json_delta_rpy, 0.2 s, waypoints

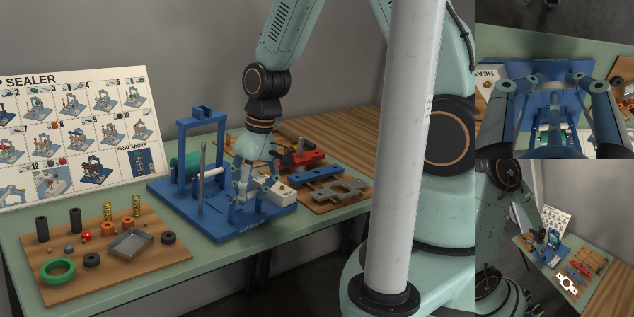R 327 93 86, 0 8 -100, 42 90 7, 35, tips 0 -27 146, 23 14 147, -21 12 149. Base. Camera -325 650 571, 71 -57 -43, -60 -80 7

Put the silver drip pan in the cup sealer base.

{"arm": {"position": {"x": -0.6, "y": -0.6, "z": 8.0}, "rotation": {"roll": -0.8, "pitch": -0.1, "yaw": 0.2}, "grip": 0.34, "thumb": {"thumb_x": 0.0, "thumb_y": -4.6, "thumb_z": 0.0}, "index": {"index_x": 4.2, "index_y": 2.3, "index_z": -0.5}, "middle": {"middle_x": -7.6, "middle_y": 4.5, "middle_z": -2.6}}, "base": {"forward": -0.5, "left": 0.0, "turn_left": 0.0}}
